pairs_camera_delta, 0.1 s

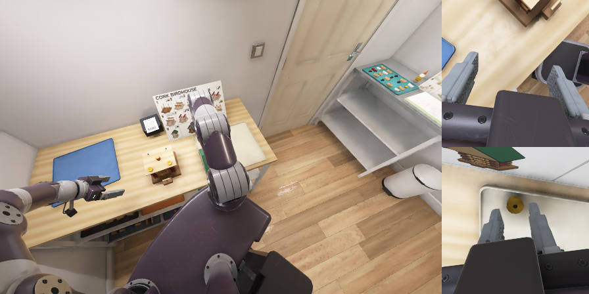R -133 -90 1041, 0 52 85, 76 -56 34, 36. L -473 170 695, 28 13 95, 81 50 -30, 94. Base. Head -52 59. Camera 891, 0 -52 -85

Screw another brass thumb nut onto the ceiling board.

R: position x=-2 y=+5 z=+7 | L: position x=+0 y=+0 z=+0 | base forward=+0 left=+0 turn_left=+0.0
